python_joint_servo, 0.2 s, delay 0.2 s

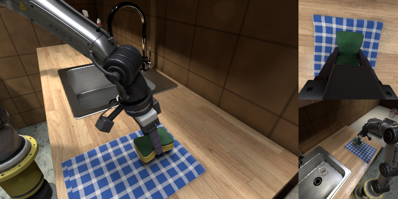R joints 41 18 7 99 14 45 -50, 382 -275 979, 26 0 -96, 0 -100 0, 48. Camera 215 -529 1320, 43 71 -56, 85 -52 0
arm.servo_j([0.710, 0.319, 0.130, 1.720, 0.243, 0.780, -0.869])
arm.gripper.move(0.048)

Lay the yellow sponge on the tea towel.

arm.servo_j([0.755, 0.249, 0.179, 1.833, 0.276, 0.703, -0.952])
arm.gripper.move(0.046)
